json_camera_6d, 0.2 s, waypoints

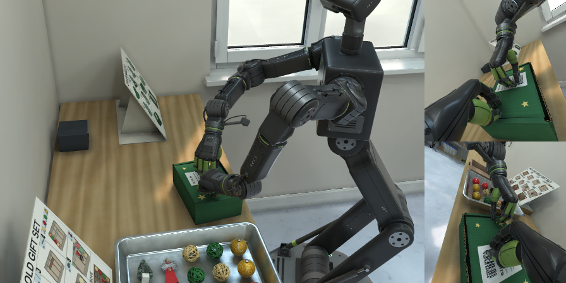R 3 113 1584, 2 91 42, -31 41 -86, 3, tips 17 40 124, 21 57 125, 4 58 125, -13 58 122, -27 60 109. L -2 160 1496, -20 60 77, 66 67 -35, 2, tips 15 -39 124, 23 -56 125, 6 -56 125, -10 -40 66, -22 -39 60. Base. Camera 1791, 2 -86 -51
{"right": {"position": [0.003, 0.113, 1.584], "rotation": [0.952, 0.115, -0.285, -0.307, 0.405, -0.861], "gripper": 0.003, "thumb": [0.017, 0.040, 0.124], "index": [0.021, 0.057, 0.125], "middle": [0.004, 0.058, 0.125], "ring": [-0.013, 0.058, 0.122], "little": [-0.027, 0.060, 0.109]}, "left": {"position": [-0.002, 0.160, 1.496], "rotation": [0.729, -0.438, 0.527, 0.656, 0.668, -0.351], "gripper": 0.002, "thumb": [0.015, -0.039, 0.124], "index": [0.023, -0.056, 0.125], "middle": [0.006, -0.056, 0.125], "ring": [-0.010, -0.040, 0.066], "little": [-0.022, -0.039, 0.060]}, "base": [0.000, 0.000, 0.000]}

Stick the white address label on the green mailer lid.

{"right": {"position": [-0.003, 0.113, 1.601], "rotation": [0.951, 0.114, -0.289, -0.310, 0.414, -0.856], "gripper": 0.007, "thumb": [0.016, 0.036, 0.124], "index": [0.021, 0.058, 0.125], "middle": [0.004, 0.058, 0.125], "ring": [-0.013, 0.058, 0.122], "little": [-0.028, 0.060, 0.109]}, "left": {"position": [-0.001, 0.167, 1.499], "rotation": [0.727, -0.441, 0.527, 0.659, 0.662, -0.357], "gripper": 0.018, "thumb": [0.013, -0.023, 0.127], "index": [0.023, -0.056, 0.125], "middle": [0.006, -0.056, 0.125], "ring": [-0.010, -0.040, 0.066], "little": [-0.021, -0.039, 0.060]}, "base": [0.000, 0.000, -0.001]}
